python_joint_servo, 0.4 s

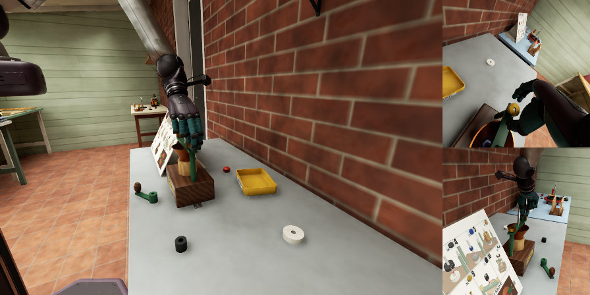R joints 24 56 -11 99 120 -33 -46, 412 -350 191, 1 -2 -100, -33 -94 1, 44, tips 15 17 124, 24 76 126, 6 76 126, -10 41 66, -22 40 59. Torso joints 918. Base. Camera 93 -791 348, 67 68 -31, 71 -71 -2
arm.servo_j([0.416, 0.977, -0.186, 1.724, 2.092, -0.574, -0.799])
arm.gripper.move(0.044)
arm.move_thumb(0.015, 0.017, 0.124)
arm.move_index(0.024, 0.076, 0.126)
arm.move_middle(0.006, 0.076, 0.126)
arm.move_ring(-0.010, 0.041, 0.066)
arm.move_little(-0.022, 0.040, 0.059)
torso.move(0.918)
base.move(0.000, 0.000, 0.000)

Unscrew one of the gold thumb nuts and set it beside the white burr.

arm.servo_j([0.622, 1.144, 0.050, 1.266, 2.626, -1.266, -0.502])
arm.move_thumb(0.015, 0.018, 0.124)
arm.move_little(-0.021, 0.040, 0.058)
